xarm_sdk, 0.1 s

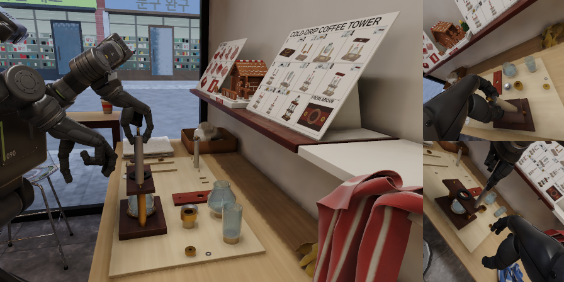R 362 -181 1033, 0 1 -100, 82 57 0, 63, tips 15 8 125, 24 85 126, 6 86 126, -10 40 66, -22 39 59. L 435 -15 1070, 0 1 -100, -77 -64 -1, 17, tips 15 -30 124, 24 -62 125, 6 -62 125, -10 -42 56, -22 -42 51. Base. Camera 642 -770 1281, 0 96 -27, 100 1 2
right.set_servo_cartesian([362.1, -180.9, 1033.5, 179.8, -0.4, 125.0])
right.set_gripper_position(554)
right.move_thumb(14.7, 8.1, 124.7)
right.move_index(24.0, 85.4, 125.6)
right.move_middle(6.3, 85.8, 125.7)
right.move_ring(-9.7, 39.9, 65.7)
right.move_little(-21.6, 39.2, 59.0)
left.set_servo_cartesian([434.7, -15.0, 1069.9, -179.7, 0.2, -50.2])
left.set_gripper_position(154)
left.move_thumb(15.4, -29.6, 124.4)
left.move_index(23.8, -62.3, 125.4)
left.move_middle(6.0, -61.6, 125.2)
left.move_ring(-10.4, -42.0, 56.1)
left.move_little(-22.0, -42.1, 50.7)
base.move(0.0, 0.0, 0.0)

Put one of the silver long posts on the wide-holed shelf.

right.set_servo_cartesian([361.9, -181.1, 1033.4, 179.8, -0.3, 125.0])
right.set_gripper_position(556)
right.move_thumb(14.8, 7.4, 124.7)
right.move_index(24.0, 85.6, 125.6)
right.move_middle(6.3, 85.9, 125.8)
right.move_ring(-9.8, 39.9, 65.8)
right.move_little(-21.3, 39.2, 58.4)
left.set_servo_cartesian([434.8, -13.8, 1069.5, -179.6, 0.2, -50.2])
left.set_gripper_position(22)
left.move_thumb(15.4, -45.6, 119.4)
left.move_index(22.6, -55.0, 123.1)
left.move_middle(5.8, -53.5, 122.0)
left.move_ring(-10.6, -42.1, 56.0)
left.move_little(-21.6, -42.1, 50.6)
base.move(0.0, 0.1, 0.0)
